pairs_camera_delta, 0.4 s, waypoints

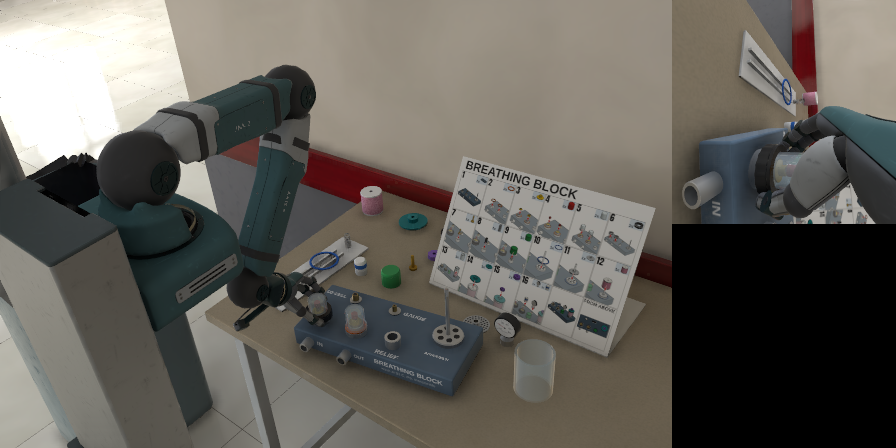R -37 180 1428, 66 60 45, -2 -59 81, 52, tips 14 12 124, 21 79 125, 4 78 125. Base. Camera 996, -12 -83 -54

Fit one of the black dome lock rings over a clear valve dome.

position x=+0 y=+0 z=+0 rotation rx=+0.5 ry=+0.8 rz=+8.6 grip=-14 thumb thumb_x=+1 thumb_y=+7 thumb_z=-1 index index_x=+0 index_y=-6 index_z=-1 middle middle_x=+0 middle_y=+0 middle_z=+0 | base forward=+0 left=+0 turn_left=+0.0
